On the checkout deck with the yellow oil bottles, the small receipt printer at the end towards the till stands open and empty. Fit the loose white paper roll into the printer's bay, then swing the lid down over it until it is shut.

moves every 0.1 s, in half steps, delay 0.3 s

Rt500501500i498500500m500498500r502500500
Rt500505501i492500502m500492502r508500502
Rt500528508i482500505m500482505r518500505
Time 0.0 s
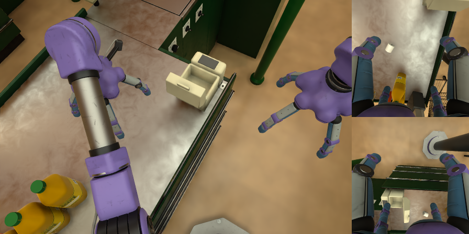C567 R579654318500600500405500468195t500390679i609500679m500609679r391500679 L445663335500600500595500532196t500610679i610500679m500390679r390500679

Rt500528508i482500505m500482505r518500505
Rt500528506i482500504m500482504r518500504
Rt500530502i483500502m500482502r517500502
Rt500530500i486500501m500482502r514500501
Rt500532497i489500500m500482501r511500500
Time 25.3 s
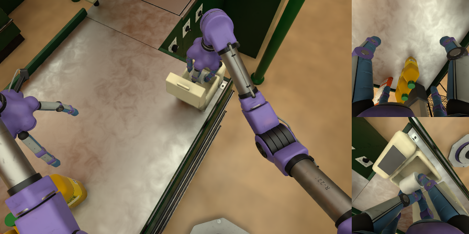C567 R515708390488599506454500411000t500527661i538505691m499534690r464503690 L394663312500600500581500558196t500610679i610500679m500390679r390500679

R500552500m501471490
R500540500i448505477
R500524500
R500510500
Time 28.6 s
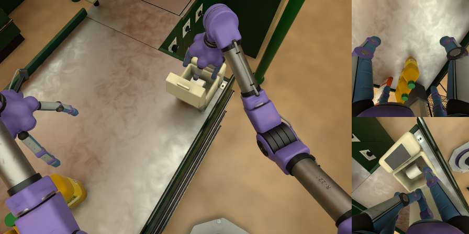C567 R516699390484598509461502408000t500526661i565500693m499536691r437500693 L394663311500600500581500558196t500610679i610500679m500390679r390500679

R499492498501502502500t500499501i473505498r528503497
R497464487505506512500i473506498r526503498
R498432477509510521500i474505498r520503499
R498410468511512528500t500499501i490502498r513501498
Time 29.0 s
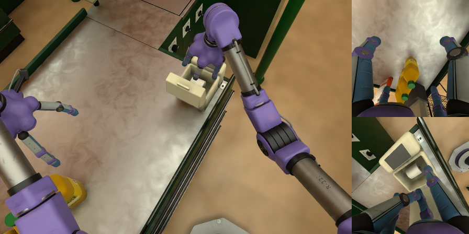C567 R516699390483598510461502408000t500526662i561501693m499536691r439501693 L394663312500600500581500558196t500610679i610500679m500390679r390500679

R493406457510512532500
R479416438510510532500t500500501i501500500
R469434423511508530500t500501499i500500499
R459460408510504525500t500501499i501500500
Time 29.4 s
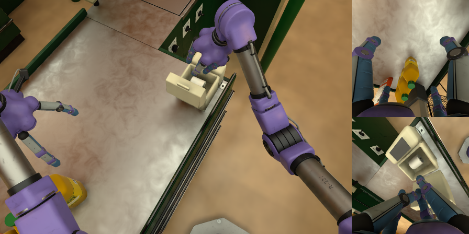C567 R514679382465591521452501412000t500525662i528505689m499536691r467503690 L394663311500600500581500558196t500610679i610500679m500390679r390500679

R453482400509502521500t500503498i501500500
R448500401508500517500i501500500
R453518413505498514500t500501499
R469552446499498504500t500504497i508500502
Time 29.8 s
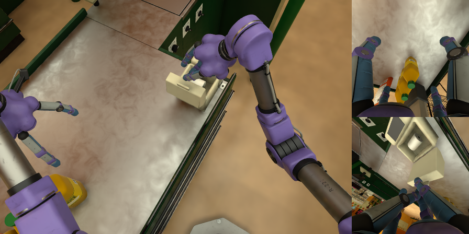C567 R506672366452583529449500414000t500526662i522505688m499536691r468503690 L394663311500600500581500558196t500610679i610500679m500390679r390500679

R486574484494498492500i509500502
R499570512492500485500t500503498
R509546529490500485500t500503497i507500502
R519512545491500487500t500501499
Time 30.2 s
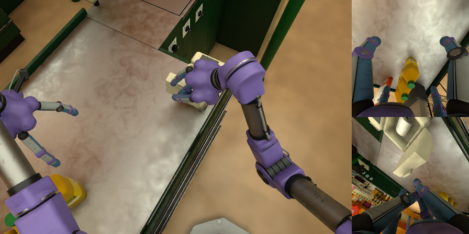C567 R499681354449581530449500414000t500527661i522505688m499537691r468503690 L394663311500600500581500558196t500610679i610500679m500390679r390500679

R527486555494500492500i510500502m500496499
R533476561498500493500
R535480561498500493500t500503498i506498501m500496499
R535488563496500493500t500503497i508498501m500496499
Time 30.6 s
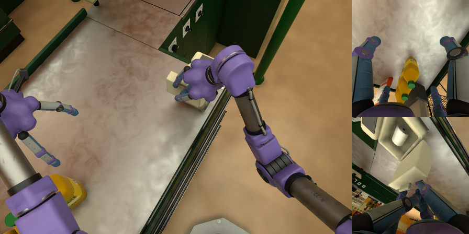C567 R503685362457587525449499414000t500527661i527507689m499537691r468504690 L394663311500600500581500558196t500610679i610500679m500390679r390500679

R534496565496500493500i509498501
R535506563498500493500i510498501
R532516558499500496500i511498501
R529522553499502496500i512498501
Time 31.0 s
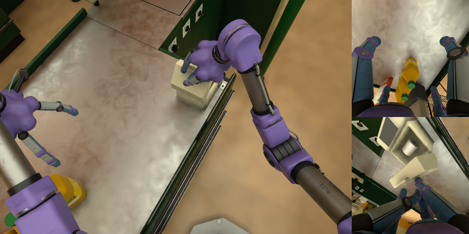C567 R510682376461590521449499414000t500528661i525506688m499536690r468504690 L394663311500600500581500558196t500610679i610500679m500390679r390500679

R526526549499502496500t500502498i512499500
R523528539
R518530532501500498500i507500499
R515528527499500496500t500501499i509500501
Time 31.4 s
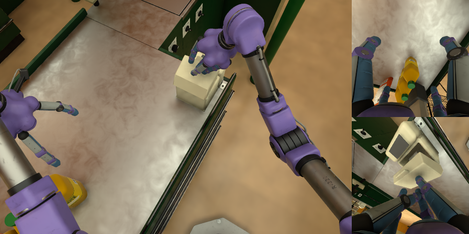C567 R517687387465591520449499414000t500527661i532504689m499536690r468504690 L394663312500600500581500558196t500610679i610500679m500390679r390500679

R511526522i497501501
R508524517i501501502
R507524512501500498500i498501501
R507522512i494500500
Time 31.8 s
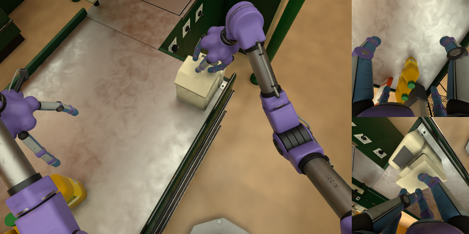C567 R520693393467592519449499414000t500527661i541504689m499536690r468504690 L394663312500600500581500558196t500610679i610500679m500390679r390500679

R506518510i493500499
R505510505i497500500
Ri498500499
hold
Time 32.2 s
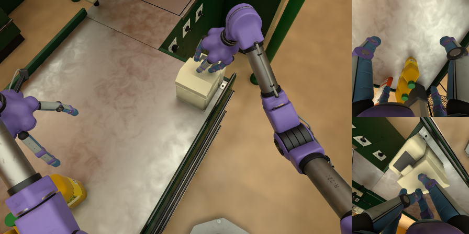C567 R522697396468593518449499414000t500527661i532505690m499536690r468503690 L394663311500600500581500558196t500610679i610500679m500390679r390500679

hold
R510480494
R522456487i499500500
R531438484i501500501
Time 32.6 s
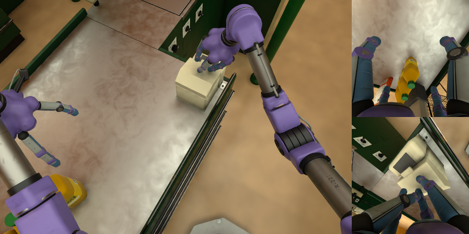C567 R522698396468593519449500414000t500527661i531505689m499536690r468504690 L394663311500600500581500558196t500610679i610500679m500390679r390500679

R532434482498500499500
R529440485
R522454487
R512476493
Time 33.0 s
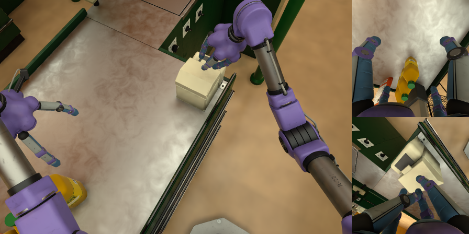C567 R527686393467593519449500414000t500527661i532505690m499536690r468503690 L394663312500600500581500558196t500610679i610500679m500390679r390500679

hold
hold
hold
hold
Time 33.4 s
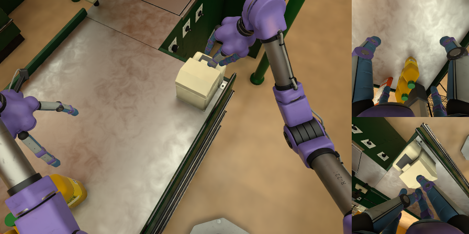C567 R530680391468593519449499414000t500527661i532505690m499536690r468503690 L394663311500600500581500558196t500610679i610500679m500390679r390500679

hold
hold
hold
hold
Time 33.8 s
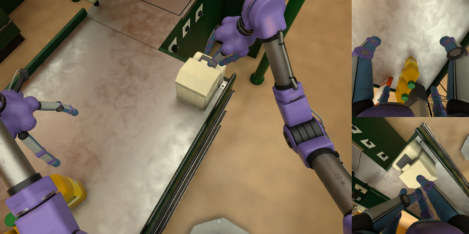C567 R530680391468593518449499414000t500527661i532505690m499536690r468503690 L394663311500600500581500558196t500610679i610500679m500390679r390500679

hold
hold
hold
hold
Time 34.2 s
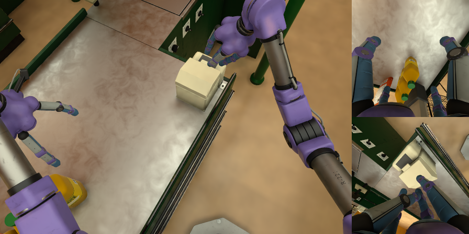C567 R530680391468593518449499414000t500527661i532505690m499536690r468503690 L394663311500600500581500558196t500610679i610500679m500390679r390500679

hold
hold
hold
hold
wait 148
done
